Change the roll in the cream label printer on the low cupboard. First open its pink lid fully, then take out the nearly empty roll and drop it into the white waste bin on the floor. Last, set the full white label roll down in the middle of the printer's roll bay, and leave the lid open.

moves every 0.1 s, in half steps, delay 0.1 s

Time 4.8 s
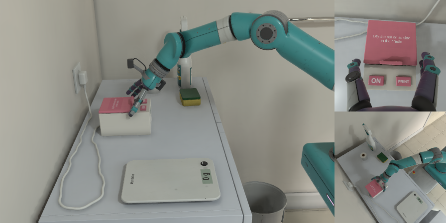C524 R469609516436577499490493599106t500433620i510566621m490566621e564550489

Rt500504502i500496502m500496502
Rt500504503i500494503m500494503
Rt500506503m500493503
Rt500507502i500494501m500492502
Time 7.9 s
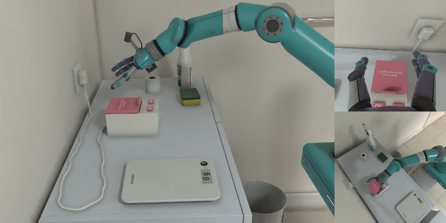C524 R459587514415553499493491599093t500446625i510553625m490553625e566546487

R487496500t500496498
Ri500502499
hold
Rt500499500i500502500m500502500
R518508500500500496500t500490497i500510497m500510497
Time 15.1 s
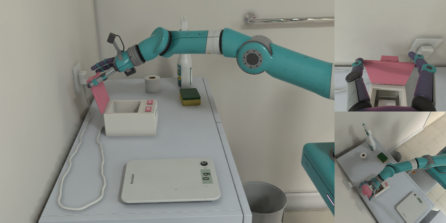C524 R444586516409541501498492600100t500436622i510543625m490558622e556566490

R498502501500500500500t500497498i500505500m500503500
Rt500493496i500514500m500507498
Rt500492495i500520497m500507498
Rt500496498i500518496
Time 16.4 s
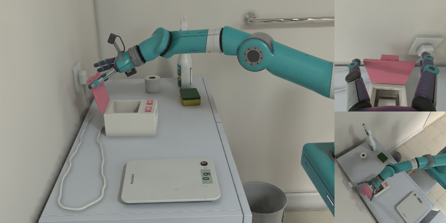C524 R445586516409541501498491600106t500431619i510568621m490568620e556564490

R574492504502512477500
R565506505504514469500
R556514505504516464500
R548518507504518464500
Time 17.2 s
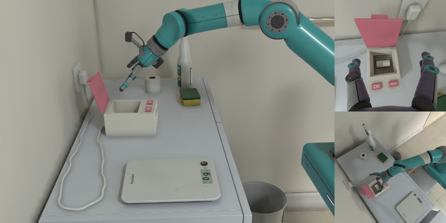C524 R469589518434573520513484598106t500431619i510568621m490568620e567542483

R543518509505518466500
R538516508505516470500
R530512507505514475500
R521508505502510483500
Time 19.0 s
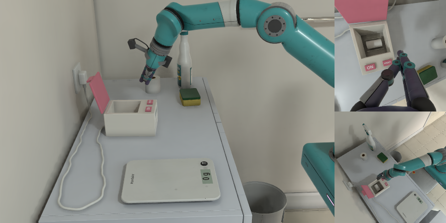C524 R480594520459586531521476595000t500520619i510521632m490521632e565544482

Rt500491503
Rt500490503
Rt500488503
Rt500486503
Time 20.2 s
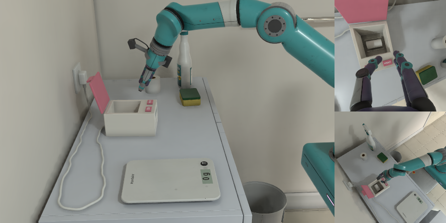C524 R480594520459586531521476595027t500472627i510513631m490514632e565544482

R495510498t500480496
R484526495
R473538491503498501500
R470542491t500498499
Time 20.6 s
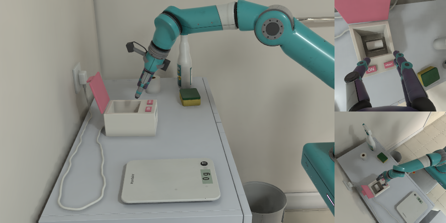C524 R478597520459586531521476595049t500450623i510513631m490514632e564546482

R473540491501498502500
R477536494
R479532498
R482530500
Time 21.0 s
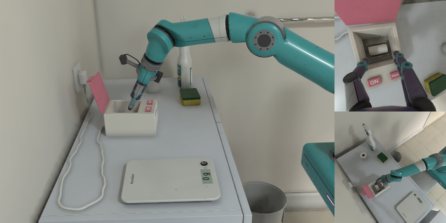C524 R472605518459586531520476595050t500449622i510513631m490514632e559553481

R486528503
R488526504
R489526505
R488526508
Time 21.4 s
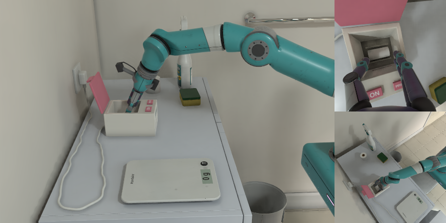C524 R469611519459586531520476595050t500449622i510513631m490514632e556559482

R493520508
R496510505
hold
hold
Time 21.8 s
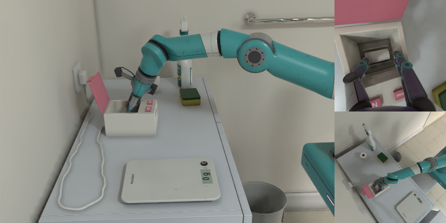C524 R468614520459586531520476595050t500449622i510513631m490514632e554563483

hold
Rt500499502
Rt500496501
Rt500495501
Rt500492499
Rt500492499
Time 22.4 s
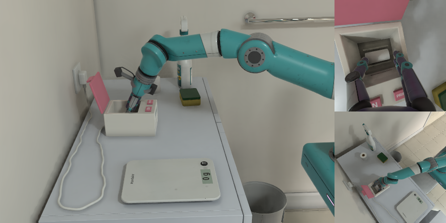C524 R468614520458586531520476595053t500446624i510513631m490514632e554563483

Rt500491498
Rt500491497
Rt500490496
Rt500489494
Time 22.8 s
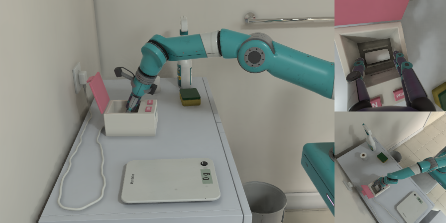C524 R468614520458586531520476595062t500437622i510513631m490513631e554563483

Rt500488493
Rt500487491
Rt500485490
hold
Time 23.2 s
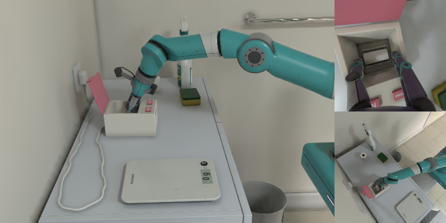C524 R468614520459585531520475595061t500434621i510509631m490510631e554563483

Rt500491496
hold
R499500498
hold
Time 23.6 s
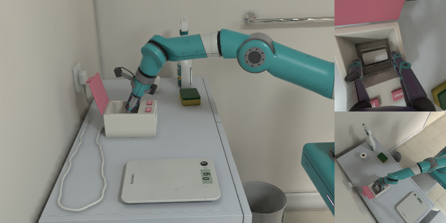C524 R468614520459585532520475595061t500432620i510507630m490508630e554563483

hold
hold
R497506499
R496512500
R493518499
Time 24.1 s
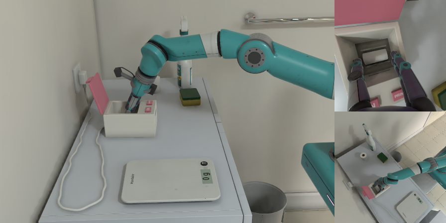C524 R468614520458585531520475595061t500432621i510507630m490508631e554563483

R493520499
R493520499
R493520499
R491520500
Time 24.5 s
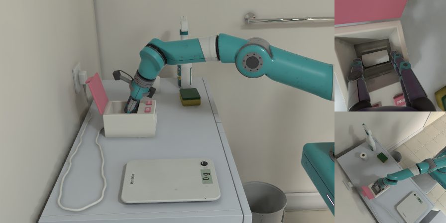C524 R467617520458585531520475595061t500432621i510507630m490508631e553567483

R493520499
R496514500
hold
hold
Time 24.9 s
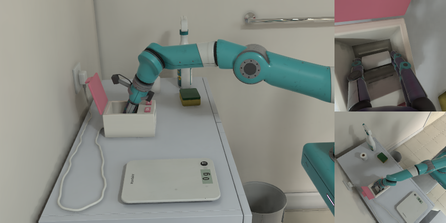C524 R465620520458585531520475595061t500432621i510507630m490509631e552571483

Rt500505501
Rt500505499
hold
Rm500502500
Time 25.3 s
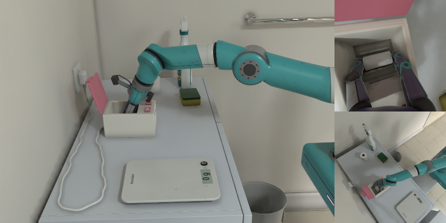C524 R465620520458586531520475595058t500438622i510509631m490510631e552571483

Ri500502500m500501500
hold
Rm499504501
hold
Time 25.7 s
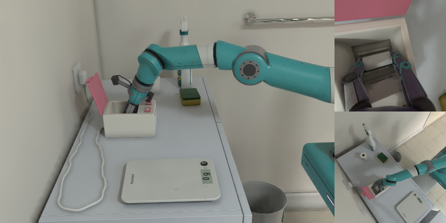C524 R465620520459585531520475595052t500440621i510506630m490508630e552571483

hold
Rt500497501i500501500m500499500
Rt500503503
Rt500507505
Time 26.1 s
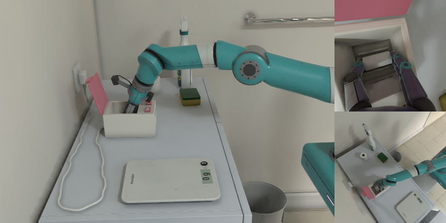C524 R465620520458586531520475595055t500438621i510506630m490508631e552571483

Rt500506504i500499500
Rt500501501
Rt500492497m500498499
hold
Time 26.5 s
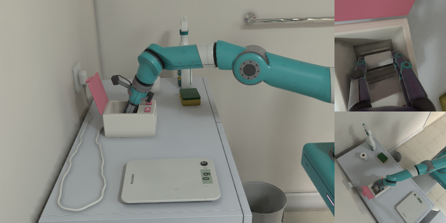C524 R465620520458586531520476595056t500439624i510509631m490510631e552571483

Rt500493495
hold
Rt500493493
Rt500498495
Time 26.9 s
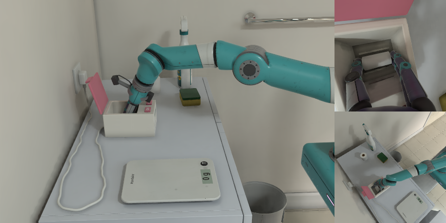C524 R465620520458586531520476595059t500434620i510507630m490508630e552571483

Rt500500497
Rt500498499
Rt500499502
Rt500508506
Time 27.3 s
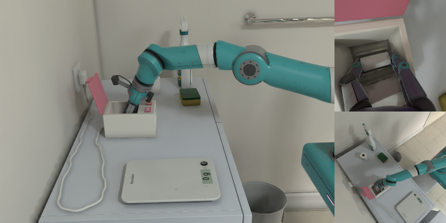C524 R465620520459585532520475595054t500436619i510503629m490504629e552571483

R501498502t500515508
R503496501
R503494501
R504490500t500488493
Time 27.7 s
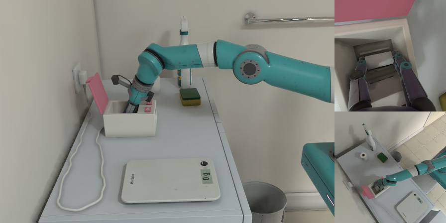C524 R465620520459586531520476595054t500443625i510510631m490511631e552570483

R504490500t500483490
Rt500483490
Rt500487492
hold
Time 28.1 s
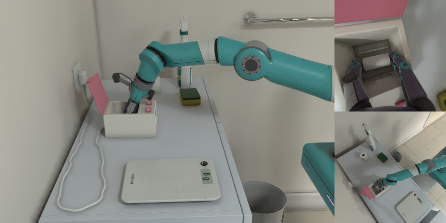C524 R466618520458585531520475595059t500432619i510505630m490505630e553568483

R500500500t500494497
Rt500501502
R500502500t500507505
R499506498499496498500t500511506
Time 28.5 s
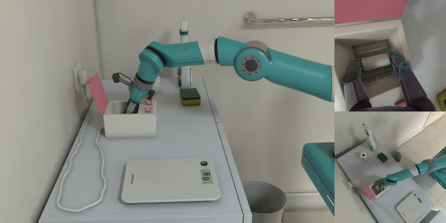C524 R466618520458585531520475595059t500431619i510504630m490505629e553568483

R499508498500494496500t500508504
R497508499500496496500t500503501
R498508501498496496500t500497498
R498506501499498498500t500492495
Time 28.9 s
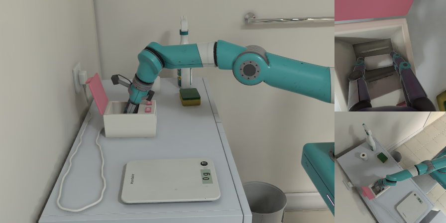C524 R466620519460587530517475595055t500438623i510506630m490509630e552571483

Rt500489493
Rt500496497
Rt500499500
Rt500515502
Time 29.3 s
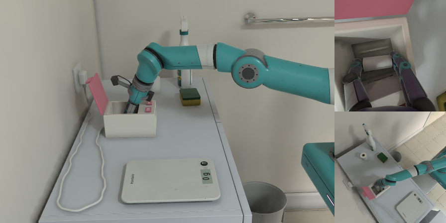C524 R466620520460587530516475595059t500433619i510506630m490506630e551573484

Rt500518502
R500500500t500518501
Rt500512499
Rt500503500
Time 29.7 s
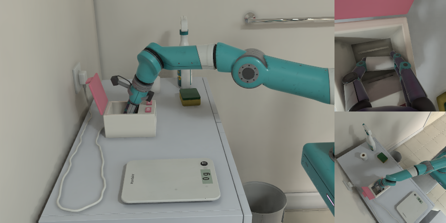C524 R466620520460587530516475595043t500449622i510506630m490507630e551573484

Rt500493500
Rt500494501
Rt500495501
Rt500494500
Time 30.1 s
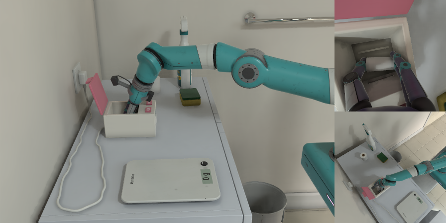C524 R466620519460587529516475596048t500445622i510506630m490507630e551573484

Rt500501500
Rt500500499
Rt500501498
Rt500498498
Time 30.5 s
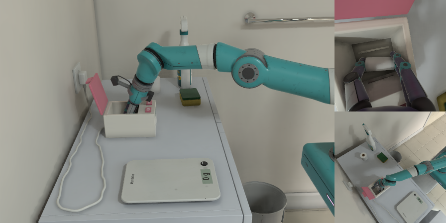C524 R466620519460587529516475596049t500443622i510506630m490507630e551573484

Rt500496498
Rt500493498
R500500500t500491498
R501500502
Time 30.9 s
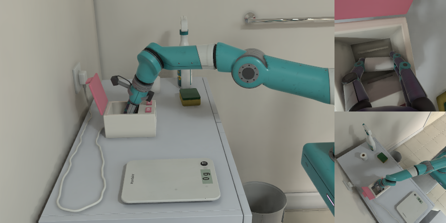C524 R466620520460587530516475595050t500441621i510505630m490506630e551573484

hold
Rt500510502
Rt500515503
Rt500521501
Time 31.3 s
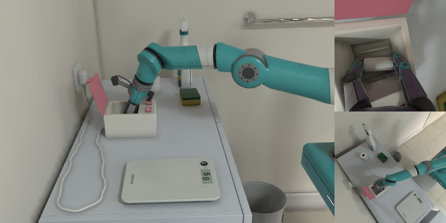C524 R466620520460587530516475595051t500440621i510505630m490506630e551573484

Rt500523498
Rt500522497
Rt500517497
Rt500508499
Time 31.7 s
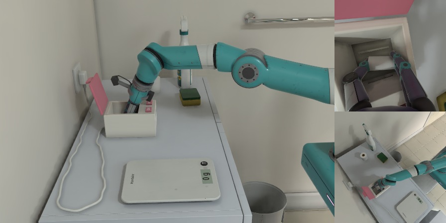C524 R466620520460587529516475596035t500458621i510506630m490508630e551573484

Rt500498502i500499500
Rt500495502
hold
Rt500495500
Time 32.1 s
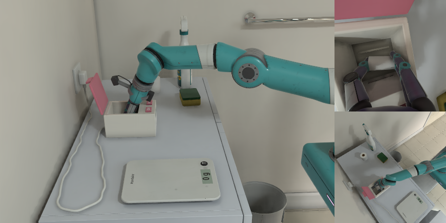C524 R466620520460587529516475596039t500453622i510506630m490508630e551573484

Rt500494500
Rt500493499
Rt500493499
Rt500496499
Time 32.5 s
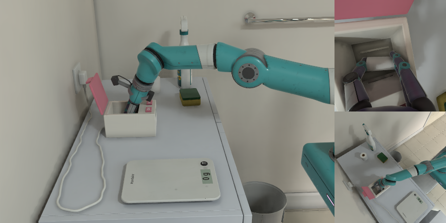C524 R466620520460587529516475596046t500446622i510505630m490507630e551573484

R500496500t500500499
R502486499
R504474500501500502500
R506464499t500507501
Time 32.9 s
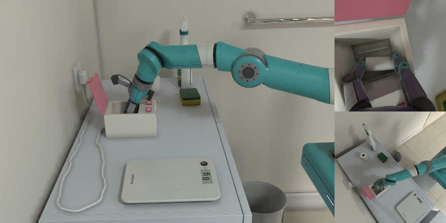C524 R466619520460587530516475595046t500445622i510505630m490506630e551573484

R508462498499500503500t500511501
R509454500500500504500t500514501
R512446501500500504500t500512501
R519440502500500504500t500507502
